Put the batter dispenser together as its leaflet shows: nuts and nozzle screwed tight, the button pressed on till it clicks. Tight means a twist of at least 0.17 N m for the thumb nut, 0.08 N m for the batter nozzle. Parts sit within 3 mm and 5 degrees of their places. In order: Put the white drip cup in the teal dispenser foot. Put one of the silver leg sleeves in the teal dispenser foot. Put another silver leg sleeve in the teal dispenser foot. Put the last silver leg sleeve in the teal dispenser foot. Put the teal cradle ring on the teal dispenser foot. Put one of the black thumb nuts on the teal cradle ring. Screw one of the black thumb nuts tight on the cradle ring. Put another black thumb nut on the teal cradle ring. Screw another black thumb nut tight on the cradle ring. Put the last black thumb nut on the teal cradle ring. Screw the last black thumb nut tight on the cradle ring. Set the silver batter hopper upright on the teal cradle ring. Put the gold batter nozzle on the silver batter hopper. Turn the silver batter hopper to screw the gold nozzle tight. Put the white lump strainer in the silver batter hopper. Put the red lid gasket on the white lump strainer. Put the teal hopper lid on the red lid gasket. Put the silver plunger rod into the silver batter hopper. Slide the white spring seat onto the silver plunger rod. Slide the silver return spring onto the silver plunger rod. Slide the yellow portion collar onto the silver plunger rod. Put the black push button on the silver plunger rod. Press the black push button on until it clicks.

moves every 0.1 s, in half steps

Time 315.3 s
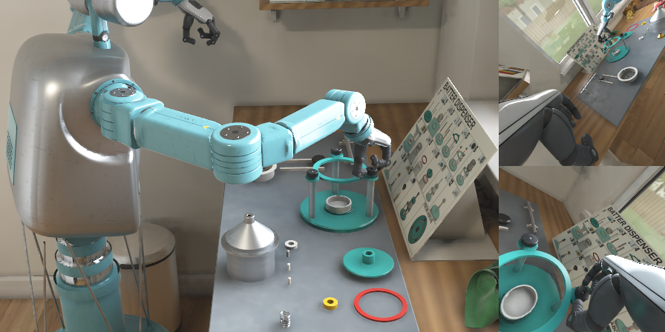C527 R559685600500600499579500562018t516524606i517570608m507544573e484641541 L457650742500600500405500531020t517477606i517429608m506456574e373629774

R503500501501408502500e526504536
R502500504500406500500t501502500i500498500
R500498504502408499500t501505500i500495500
R499502503500412500500
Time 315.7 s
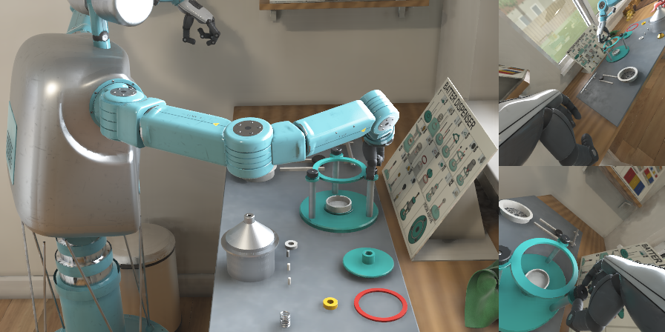C527 R559685601500600500523500597015t517526606i517568608m506544574e491642551 L457650742500600500405500531020t517477606i517429608m506456574e373629774

R498500501500428500500i500495500
Rt500497500i501495500
R500500500497506499500i501495500
R502500499497550499500i500497500
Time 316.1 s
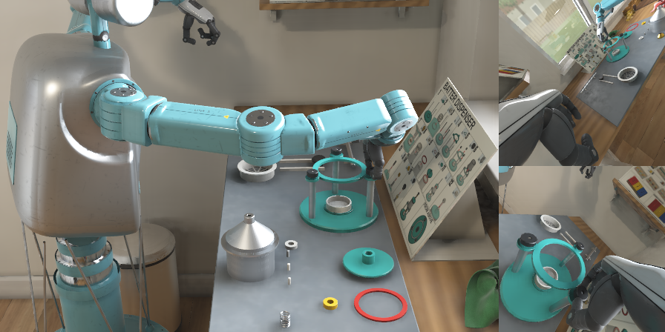C527 R559685601500600500496500600013t518525606i518563608m506544574e495642561 L457650743499600500405499532020t517477606i517429608m506456574e373629774

R503500496498578501500t500502499i500498498e455496411
R500500496500592500500t500505499i500497498m501500497
R500502496500596500500t500507498i501495497
R498500496502594499500t500505499m500500497
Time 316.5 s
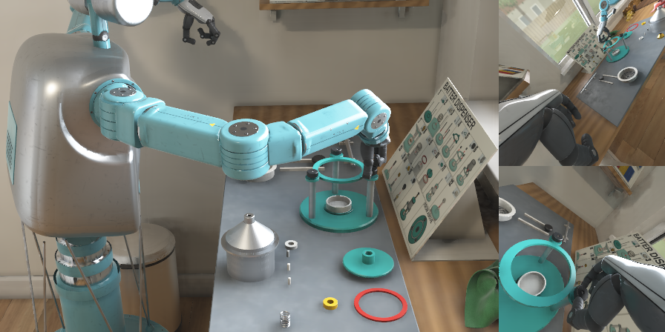C527 R559686601499600499554501584011t517528606i518563608m507544572e487641544 L457650742500600500405500532020t517477606i517429608m506456574e373629774

R498500496502592499500t500505498i501493497m500500497
R499500498501592497500i501493498m500500497
R499500498499596498500m500500497
R497502499500600500500i501493497m500500497
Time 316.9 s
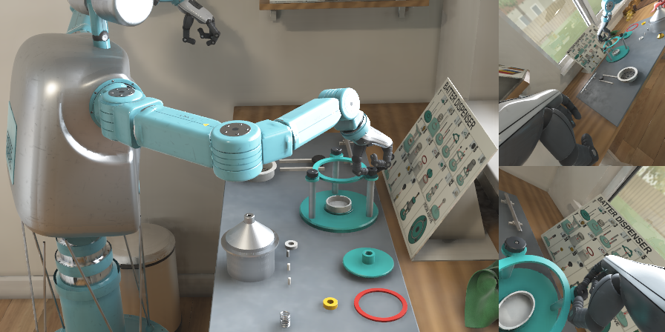C527 R559685600499600500595501531010t517529606i518564608m506544568e484639541 L457650742500600500405500531020t517477606i517429608m506456574e373629774

R498502501500604500500
R498502501499606498500m500500497
R498502501499608498500
R501500502500610500500e543498586
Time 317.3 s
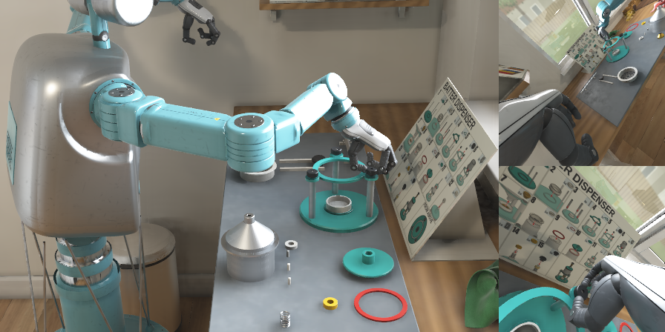C527 R558685600500600501590500456010t517529606i518564608m506544565e491640552 L457650742499600500405499531020t517477606i517429608m506456574e373629774

R501500502498610501500t500503498m500501498
R499500503498602501500
R499500503497566499500
R499500503497526499500
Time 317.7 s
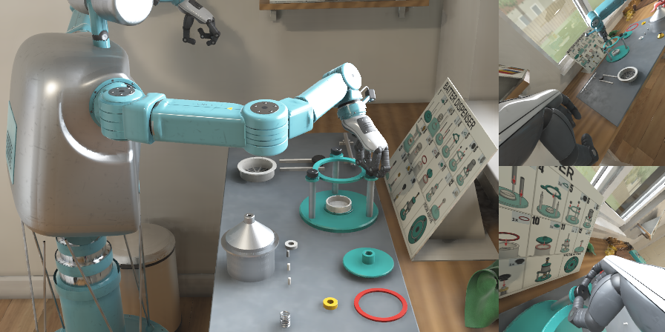C527 R558685600500600500543500410010t517529606i518564608m506545563e498640569 L457650743499600500405499532020t517477606i517429608m506456574e373629774

hold
Rt500502499i501493497
Rt500501499i501496498
R501500502501496502500t500501500i500498500
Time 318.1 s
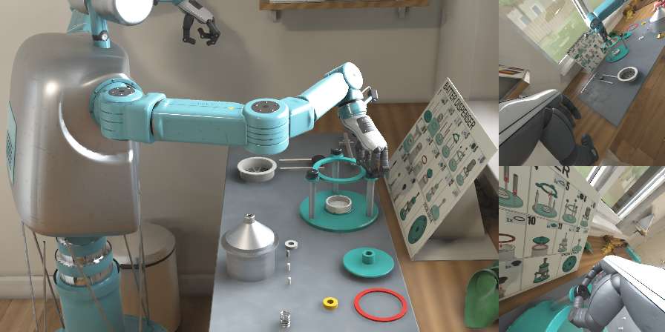C527 R558685600500600500542500409010t517529606i517564608m506545563e498640570 L457650742500600500405500532020t517477606i517429608m506456574e373629774

R501500502501488502500t500499500i500501500
R502502499500452500500t500498500i500501500e487492455
R502502499500414500500t500497500i500502500
R501500497500396500500t500497500i500502500
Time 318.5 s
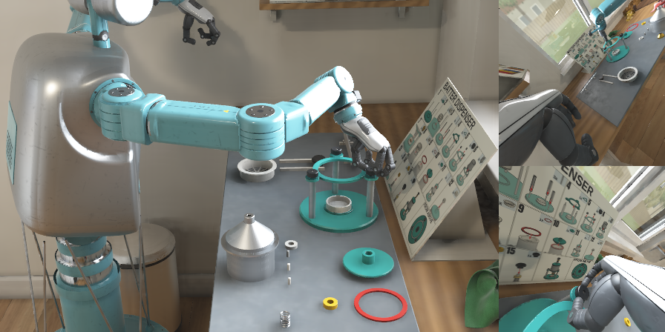C527 R558686600500600500576500435014t517527606i517566609m506545563e496639561 L457650742500600500405500532020t517477606i517429608m506456574e373629774

R501498497502392499500t499496500i499504499
R502500499503390501500t500498500m500499503e454498416
R502500499501392502500i500502499m500499507
R502498499500396500500m500498507
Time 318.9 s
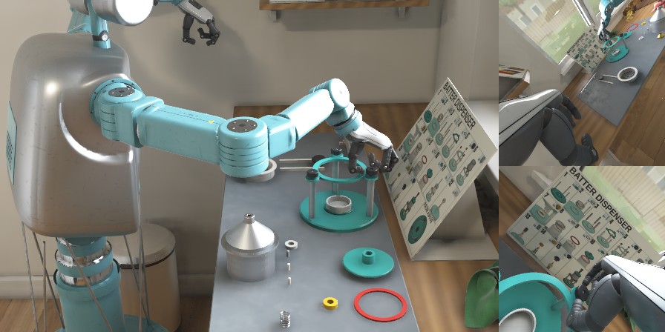C527 R558686600499600499600501508017t517524606i517570608m506543568e487639545 L457650742500600500405500532020t517477606i517429608m506456574e373629774

R502500499502398499500m500500506
R504500498503404501500m500500505
R504498500503408501500
R503498501502408499500
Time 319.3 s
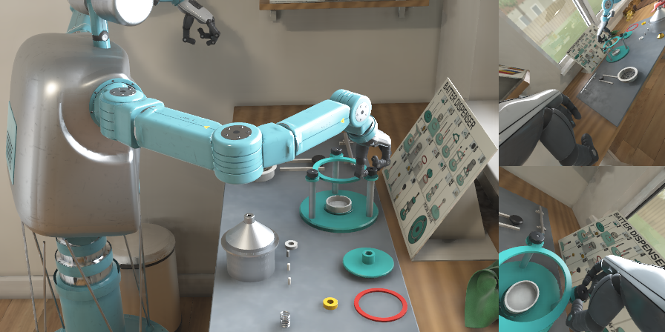C527 R559685600499600499571501570017t517524606i517570608m506543574e484641541 L457650742500600500405500531020t517477606i517429608m506456574e373629774

R501500502502406499500
R501500502500406500500t500503500i500497500e540504558
R502500504500410500500t500505500i500495500
R502498504500414500500
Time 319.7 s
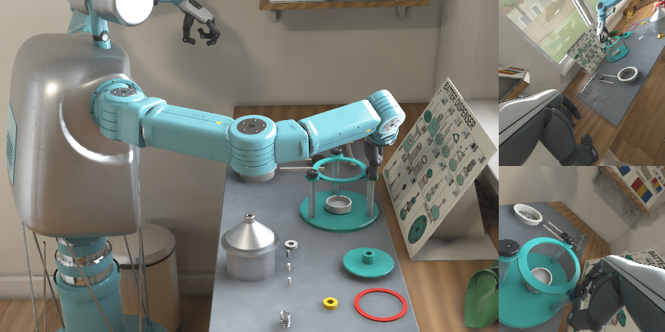C527 R559685601500600500513500599013t517527607i517566608m506543574e492642552 L457650742499600500405499531020t517477606i517429608m506456574e373629774

R499500503500434500500i501495500
R497500504500470500500t500497500i501495500
R500500500497516499500i501495500
R501502497497558499500t500501499i500499499
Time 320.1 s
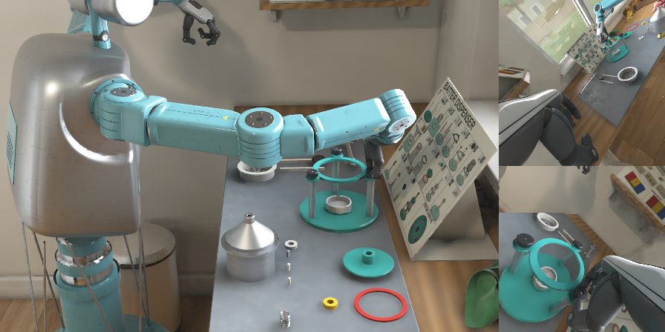C527 R559685601500600500503500600013t517525607i518562608m506543574e495642560 L457650743500600500405500532020t517477606i517429608m506456574e373629774

R500502496500582500500t500505498i500499498m500500498e453498405
R500502496500592500500t500507498i500497497m500500497
R498500496500596500500t501504499i501495498m500500497
R499500498502596499500t501504499i501493498m500500497
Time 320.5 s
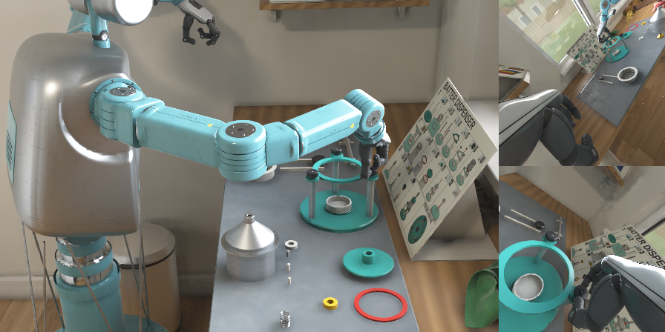C527 R559685600499600499564501577010t517528606i518564607m506543571e486641544 L457650742500600500405500532020t517477606i517429608m506456574e373629774

R499502498502592499500m500500497
R498502501502592499500t500504498m500500497
R498502501500596500500i501494498m500500497
R498502501499600498500
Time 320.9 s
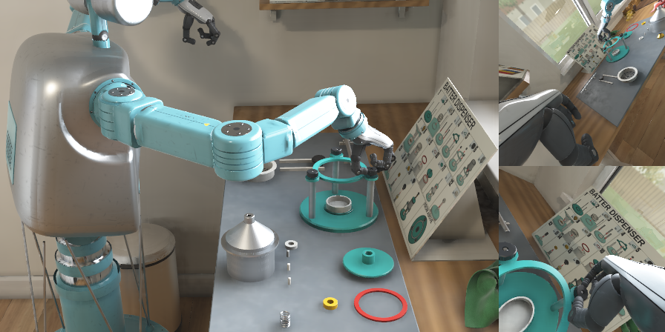C527 R559685600499600500598501518010t517529607i518563608m506543567e484640541 L457650742499600500405499531020t517477606i517429608m506456574e373629774

R497502499499604498500m500500497
R498502501500608500500
R498502501498608501500e545498578
R498502501498610501500m500501498
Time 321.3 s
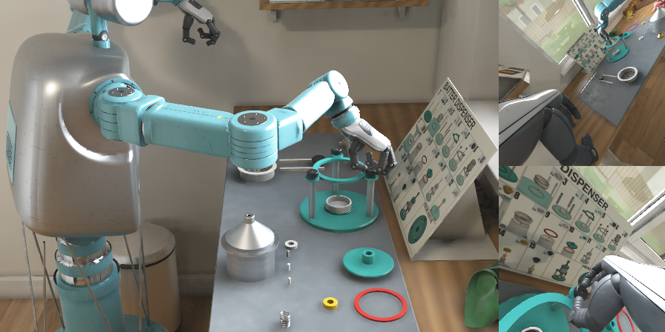C527 R558685600500600501583501444010t517529607i518564608m507543565e492640553 L457650742499600500405499531020t517477606i517429608m506456574e373629774

R499502503498610501500
R499502503498596501500t501502499i501496498
R499502503498552501500t500501500i500499500m500499501
R500502500498502501500t500499500i500501500e503494505
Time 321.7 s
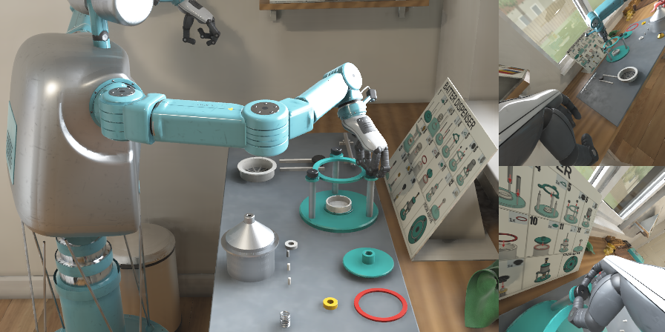C527 R558685600500600501544500410010t517529607i518564608m507544564e498641569 L457650743500600500405499531020t517477606i517429608m506456574e373629774

R502502499498448501500t500498500i500501500e487490455
R501502497498410501500t500497501i500502500
R501500497500392500500t500497501i500502500
R502498499500390500500t499495501i499504500
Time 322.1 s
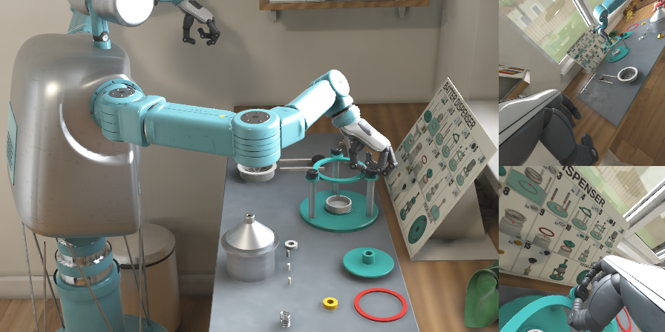C527 R558686600500600500589500455014t517525608i518567608m507543564e493640555 L457650742500600500405500532020t517477606i517429608m506456574e373629774

R501498502500390500500t500497499m500500502e456498424
R503500501501392502500t500499499m500500506
R502500499503396501500i500501499m500500506
R502500499502400499500m500500506
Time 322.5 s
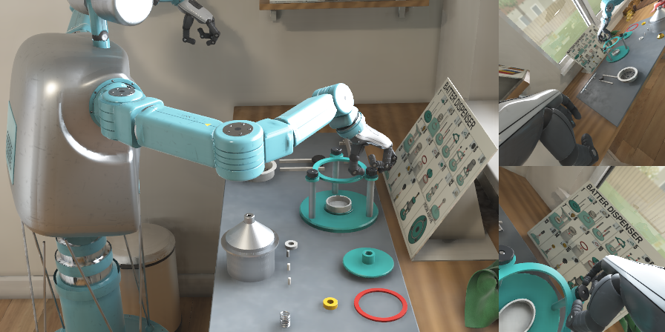C527 R558686600499600499596501530018t517523607i517570608m507543570e485640542 L457650742500600500405500532020t517477606i517429608m506456574e373629774

R504498498502404499500m500501504
R504498498502406499500
R503500501503408501500m500500502
R501500502500406500500
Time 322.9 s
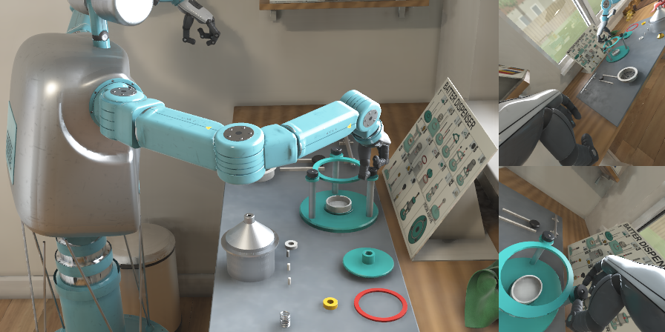C527 R559686600499600500555501583018t517524607i517570607m507543574e485642543 L457650742500600500405500531020t517477606i517429608m506456574e373629774

R502500504500406500500t501505500i501496500e539500561
R499500503500410500500i501495500
R501498502500416500500
R499500503500442500500i500495500
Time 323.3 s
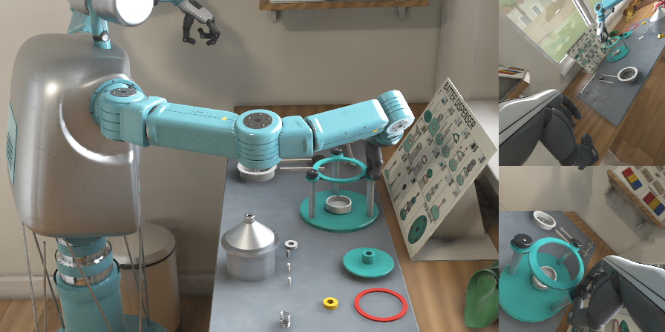C527 R559685601500600501496499600011t518528607i518565608m507543574e495642558 L457650742500600500405499531020t517477606i517429608m506456574e373629774

R499500503500478500500t500497499i499500500
R500500500497524499500t499500499i500499499m500500499
R501502497497562499500t500503498i501497498m500500497
R500500496500582500500t500505498i501496498
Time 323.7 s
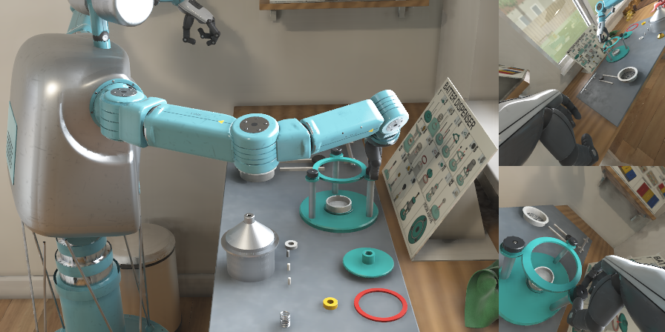C527 R559686601500600499520501598011t517528606i518564607m507543572e493643554 L457650742500600500405500532020t517477606i517429608m506456574e373629774

R499500498500590500500m500500497
R499500498502594499500t501504499i501494499m500500497e460484437
R497500499502594499500m500500497
R497500499502592499500m500500497
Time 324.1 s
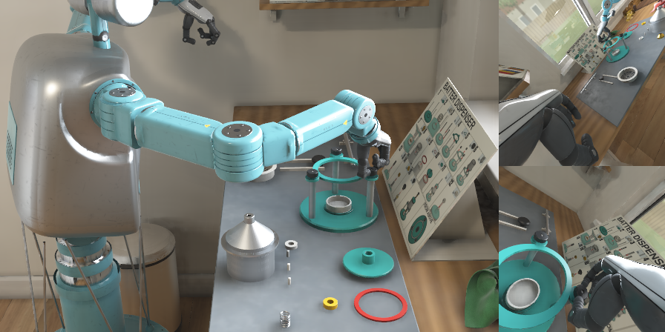C527 R559685600499600500577501564010t517529606i518564608m507543569e485640541 L457650742500600500405500532020t517477606i517429608m506456574e373629774

R498502501500594500500m500500497
R497502499500596500500
R498502501499600498500m500500497
R498502501499604498500
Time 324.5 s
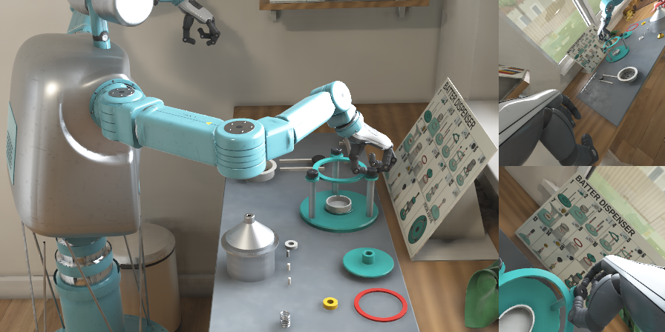C527 R558685600500600501600500498010t517529606i518564608m507543565e486639543 L457650742499600500405499531020t517477606i517429608m506456574e373629774

R498502501500608500500
R499502503498610501500i500494497m500501498
R499502503498610501500
R499502503498610501500e541498600
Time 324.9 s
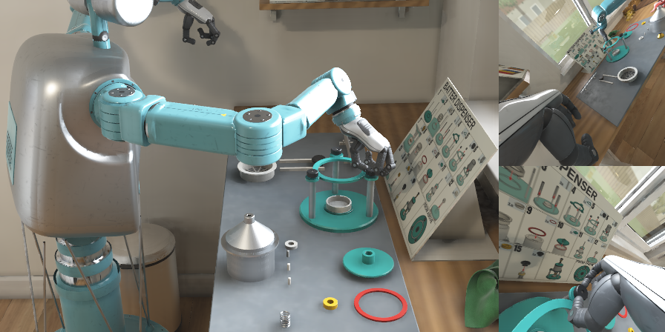C527 R558686600500600502569501428010t517529606i518564608m507544563e494640558 L457650742500600500405499531020t517477606i517429608m506456574e373629774

R499502503498594501500
R499500503496552500500
R501500502498518501500
hold
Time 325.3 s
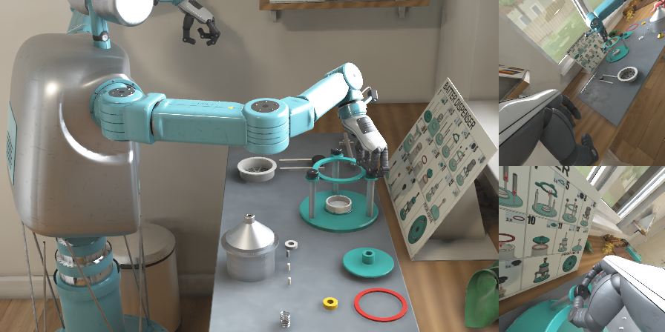C527 R558686600500600501541500409010t517529606i518564608m507544563e498640569 L457650742500600500405500532020t517477606i517429608m506456574e373629774

hold
R500502500498496501500t500502499i501496498
R500502500498486501500t500501500i500499500
R503500501500452500500t500499500i500501500
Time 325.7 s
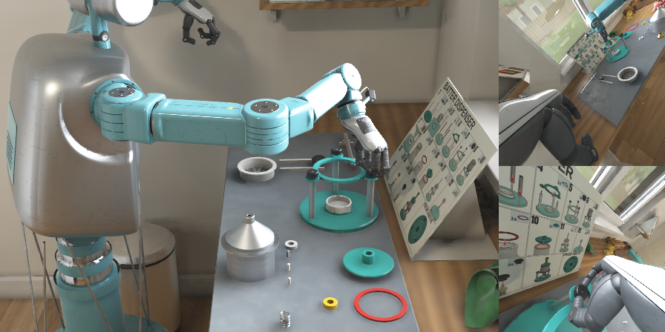C527 R558686600500600500549500413010t517529606i517565608m507544563e498640568 L457650743500600500405500531020t517477606i517429608m506456574e373629774

R502500499500414500500t500498500i500502500
R501502497500396500500t500497501i500502500e463496409
R502502499501392502500t499497501i499502500
R502500499501390502500t499496501i499503500
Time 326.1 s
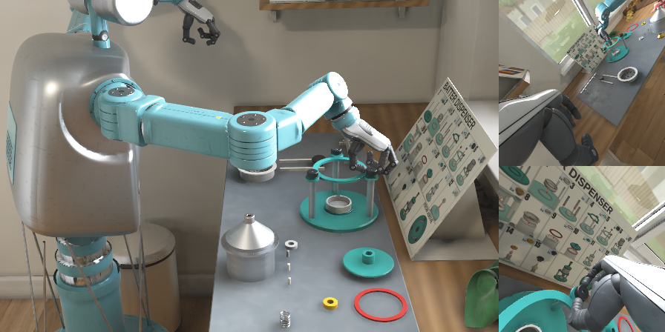C527 R558686600499600500595500469015t517526607i517567608m507544563e491640552 L457650742500600500405500532020t517477606i517429608m506456574e373629774

R502502499500390500500t500498499m500499504
R502500499502394499500t500499499m500500506
R503498501503400501500m500500506e476498467
R504498500503404501500m500500506
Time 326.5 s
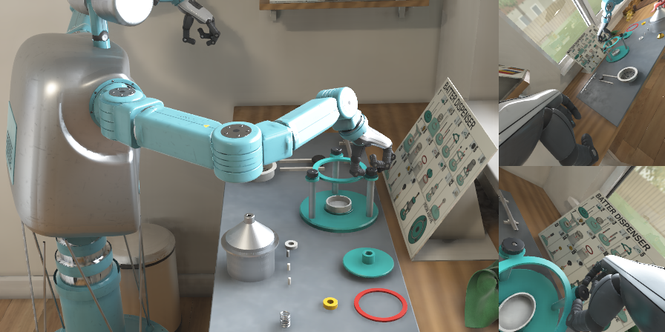C527 R559686601499600499590501543017t517524606i517569608m507544569e484640541 L457650742500600500405500531020t517477606i517429608m506456574e373629774

R504498500502406499500m500500505
R502498499502408499500m500500504
R500500500500408500500
R501500502500406500500t500503500i500496500
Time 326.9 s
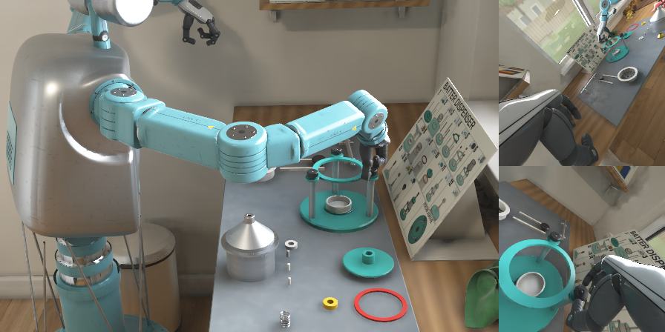C527 R559686600500600499544501590017t517524606i517569608m507544574e487642544 L457650742500600500405500531020t517477606i517429608m506456574e373629774

R502502504500410500500t501505500i501495500
R502502504500414500500i501495500
R499500503500434500500i501495500
R498500501500470500500t499498499i500499499
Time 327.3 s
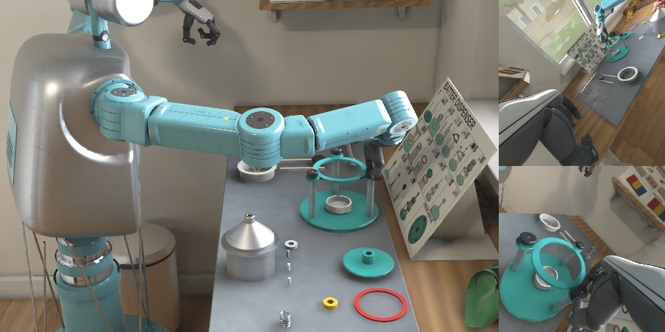C527 R559686601500600501492499600011t518527607i518564608m507544574e496643561 L457650743499600500405499531020t517477606i517429608m506456574e373629774

R500500500497514499500t499500499i500498499m500500499e491496478
R501500497497556499500t499504498i500497498m500500497
R501500497500580500500i501496498
R501500497500590500500t501506498i501495498m500500497
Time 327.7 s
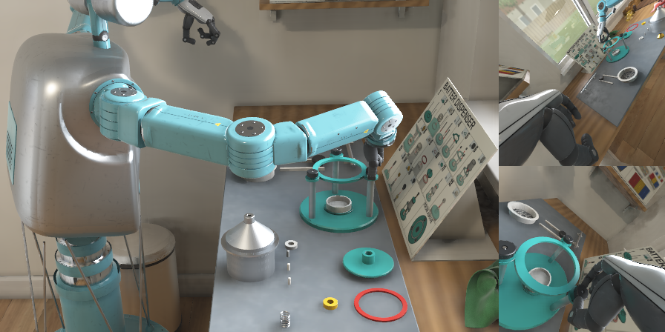C527 R559686601500600499533501594010t517528606i518563607m507544571e491643551 L457650742500600500405500532020t517477606i517429608m506456574e373629774

R499500498500594500500i501494498m500500497e459488435
R499500498502594499500m500500497
R497500499502592499500m500500497
R498500501502592499500m500500497
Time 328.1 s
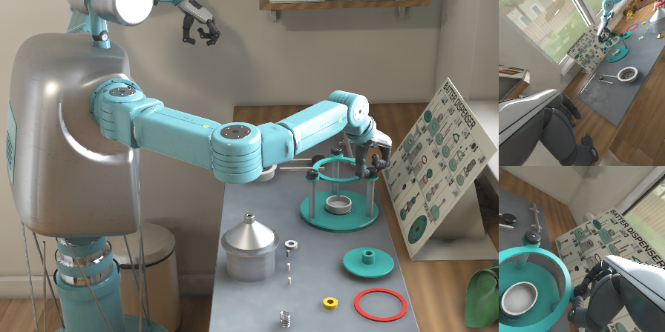C527 R559686600500600500585500553010t517529606i518564608m507544567e484641541 L457650742500600500405500532020t517477606i517429608m506456574e373629774

R498500501500594500500
R496500502500598500500m500500497
R498500501500604500500
R499500503500608500500
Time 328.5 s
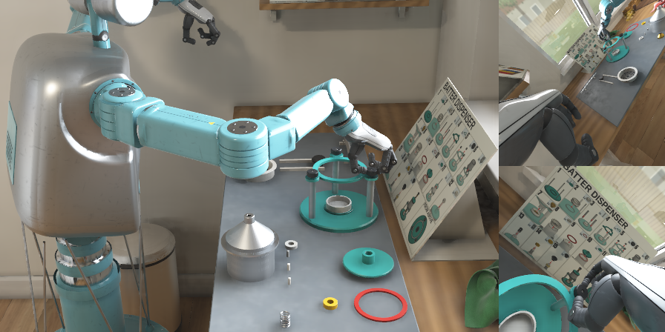C527 R558686600500600501599500483010t517529606i518564608m507544564e487640545 L457650742499600500405499531020t517477606i517429608m506456574e373629774

R499500503498610501500m500501498e546494580
R499500503498612501500
R499500503498612501500
R499500503498600501500t501503499i501495498
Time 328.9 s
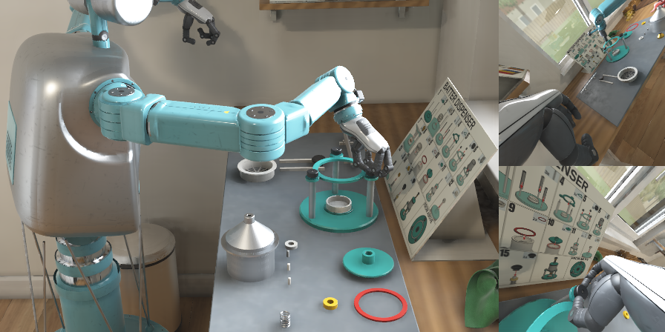C527 R558686600500600501557500418010t517529606i518564608m507545563e496640562 L457650742500600500405499531020t517477606i517429608m506456574e373629774

R499500503498558501500t500501500i500499500
R500500500498508501500t500499500i500501500m500500501
R502500499498452501500t500498500i500501500e487492457
R504502498498412501500t500497500i500502499
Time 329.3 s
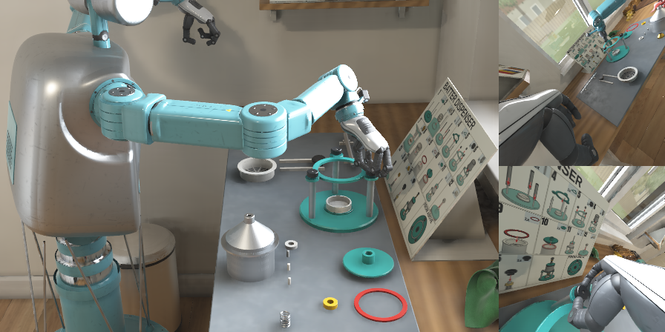C527 R558686600501600500563499422013t517528607i517565608m507545563e497640565 L457650743500600500405500532020t517477606i517429608m506456574e373629774

R501502497501394502500t500497501i500502500
R499500498501390502500t500496501i500504500
R502500499500390500500t500497499e455496419
R502500499500392500500t500499499m500499505
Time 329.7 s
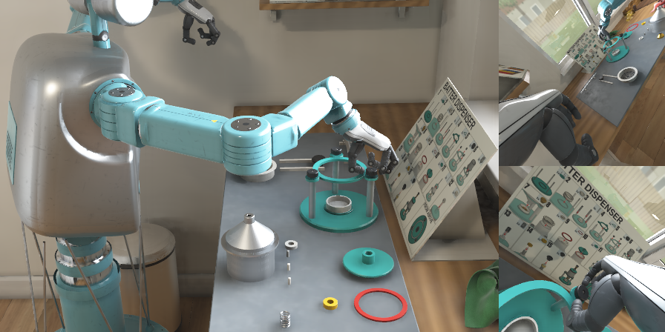C527 R559686600500600500600500490018t517523607i517569608m507545564e489640547 L457650742500600500405500532020t517477606i517429608m506456574e373629774

R502500499501394502500m500500506
R502498499501398502500m500500506
R502498499502404499500m500500506
R503500501502408499500
